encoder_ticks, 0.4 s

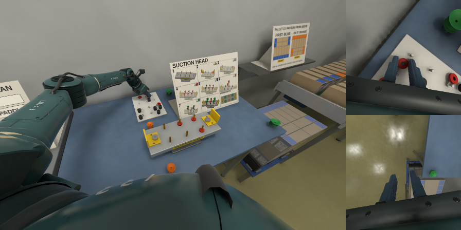R joints 120 73 -92 100 -76 115 -110, 390 -401 1162, 0 0 -100, 64 77 0, 29. L joints 80 37 -99 42 -69 47 -31, 685 350 873, 45 -23 -86, -46 -89 0, 23. Torso joints 410. Base. Head 15 46. Camera 107 21 1339, 67 18 -72, 26 -97 0
3415,2875,1002,3181,1187,3353,792,29,2955,2474,920,2529,1268,2577,1700,23,410,0,0,2048,2219,2572

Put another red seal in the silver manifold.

3415,2875,1002,3181,1187,3353,792,29,2954,2473,920,2527,1269,2578,1699,0,410,0,0,2048,2219,2572
